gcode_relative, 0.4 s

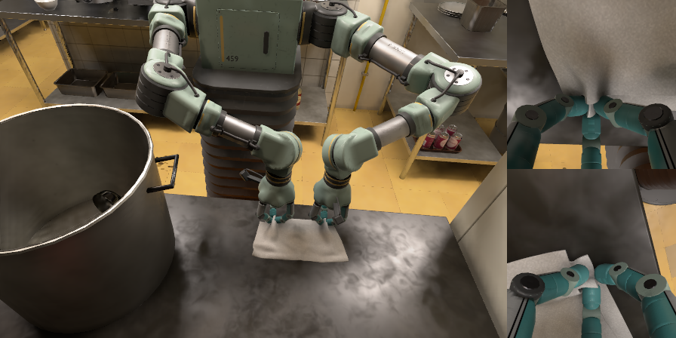R 441 110 15, 0 0 -100, -60 80 0, 7, tips 0 -12 146, 10 6 147, -10 6 146. L 433 247 15, 1 1 -100, 53 -85 0, 6, tips 0 11 146, 10 -6 146, -9 -5 146. Camera 960 82 693, -72 -4 -70, -9 100 3

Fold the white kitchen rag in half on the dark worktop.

T1 G91 G1 X1.4 Y3.6 Z0.6 A0.0 B0.0 C0.0 S0.0
T1 M100 (thumb) 0.0 0.5 -0.2
T1 M100 (index) -5.2 -2.8 0.6
T1 M100 (middle) 3.8 -3.1 0.4
T2 G91 G1 X2.1 Y-2.7 Z-0.1 A0.0 B0.0 C0.0 S0.0
T2 M100 (thumb) 0.0 -3.8 0.7
T2 M100 (index) 0.9 -0.4 0.3
T2 M100 (middle) 4.8 2.6 -0.5
